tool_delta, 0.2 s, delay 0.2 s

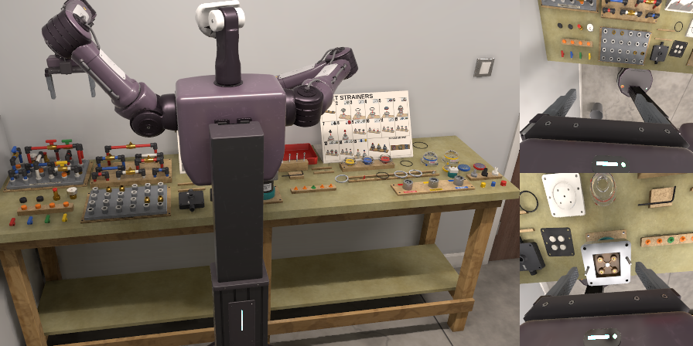R 18 903 1729, 0 100 0, 99 0 16, 106. L -585 567 1533, 0 100 0, 99 0 16, 110. Base. Camera 1064, 0 49 87, 100 0 0

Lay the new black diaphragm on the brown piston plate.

R515443458500500503504 L500500500 B500500500
